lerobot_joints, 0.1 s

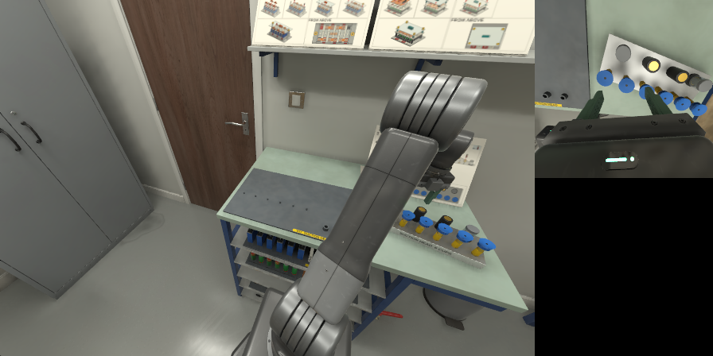R joints 22 39 68 0 72 -35, 556 -276 1043, 0 0 -100, 22 -98 0, 75. Torso joints 480. Base. Camera -88 30 1533, 73 28 -63, 36 -93 0
{"j1.pos": 22.5, "j2.pos": 39.3, "j3.pos": 68.4, "j4.pos": 0.0, "j5.pos": 72.1, "j6.pos": -35.1, "grip.pos": 68, "t1.pos": 480.1, "forward.pos": 0.0, "left.pos": 0.0, "turn_left.pos": 0.0}

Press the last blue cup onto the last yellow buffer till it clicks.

{"j1.pos": 24.4, "j2.pos": 40.1, "j3.pos": 66.0, "j4.pos": 0.0, "j5.pos": 73.9, "j6.pos": -28.1, "grip.pos": 68, "t1.pos": 480.1, "forward.pos": 0.0, "left.pos": 0.0, "turn_left.pos": 0.0}
